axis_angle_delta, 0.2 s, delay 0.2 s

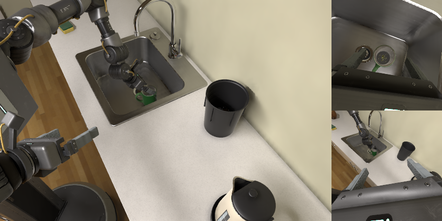R 376 38 1342, 18 85 -50, 92 4 40, 110. L 331 613 888, 37 47 -80, 78 -62 0, 110. Camera 669 -205 1846, -17 58 -80, 96 27 -1

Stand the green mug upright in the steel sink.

right position: 0.0 0.0 0.0
left position: -1.8 -2.2 8.8
